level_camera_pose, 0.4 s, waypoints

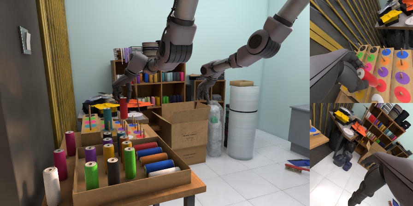R 281 236 1185, 0 100 0, -31 0 95, 96, tips 15 -12 123, 26 105 124, 5 106 125, -16 106 122, -40 102 103. L -165 194 1022, 0 100 0, 90 0 -44, 31, tips 15 -23 124, 22 -69 125, 5 -69 125, -12 -42 57, -28 -40 51. Base. Camera 420, 0 20 98, 100 2 0
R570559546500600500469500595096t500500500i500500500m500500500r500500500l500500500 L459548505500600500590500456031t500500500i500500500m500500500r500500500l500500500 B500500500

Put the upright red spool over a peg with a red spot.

L459553505501600500590499456017t501484496i499507498m500508497r500501501l500500501
